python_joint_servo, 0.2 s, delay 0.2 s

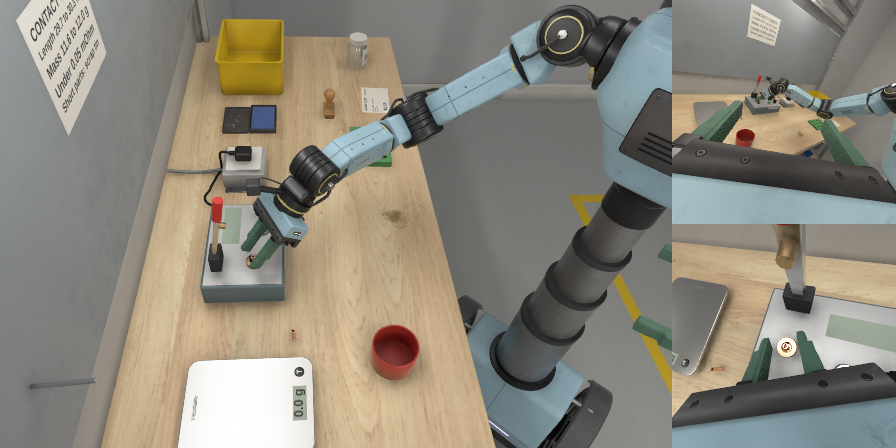R joints 25 39 -8 80 -154 65 21, 577 -498 93, 61 -21 -77, -32 -95 0, 36. L joints 28 28 -12 119 -78 67 -31, 406 73 370, 12 -99 -7, -99 -12 9, 110. Torso joints 430. Camera 934 -12 858, -52 -41 -75, -66 75 4
right.servo_j([0.441, 0.679, -0.148, 1.400, -2.682, 1.131, 0.359])
right.gripper.move(0.036)
left.servo_j([0.491, 0.484, -0.204, 2.076, -1.363, 1.162, -0.546])
left.gripper.move(0.110)
torso.move(0.430)

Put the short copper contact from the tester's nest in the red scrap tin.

right.servo_j([0.443, 0.678, -0.150, 1.389, -2.677, 1.130, 0.354])
right.gripper.move(0.000)
